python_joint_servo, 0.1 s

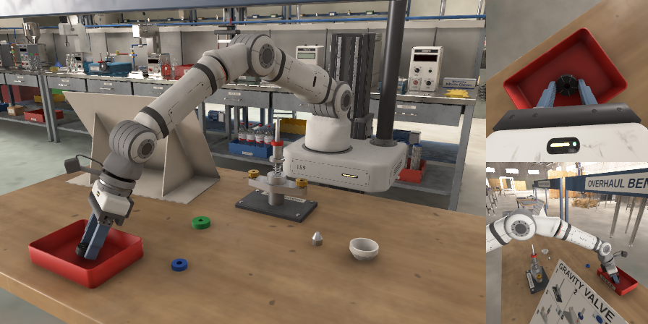R joints 12 62 56 -14 35 27, 852 -195 25, 41 -23 -88, -48 -87 0, 44. Torso joints 505. Base. Camera 1275 421 420, -81 -50 -31, -52 85 -1
arm.servo_j([0.202, 1.091, 0.981, -0.251, 0.614, 0.476])
arm.gripper.move(0.044)
torso.move(0.505)
base.move(0.000, 0.000, 0.000)

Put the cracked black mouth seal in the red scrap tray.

arm.gripper.move(0.054)
